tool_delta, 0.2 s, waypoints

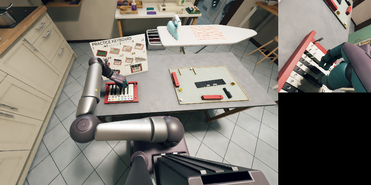R -127 581 387, 1 98 -18, 100 0 6, 14, tips 15 32 125, 24 61 126, 6 61 125, -10 40 66, -21 39 60. Base. Head -4 60. Camera 666, 0 87 50, 100 0 0

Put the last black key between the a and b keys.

R491552473500501500508t500496500i500505500m500504500r500500500l500500500
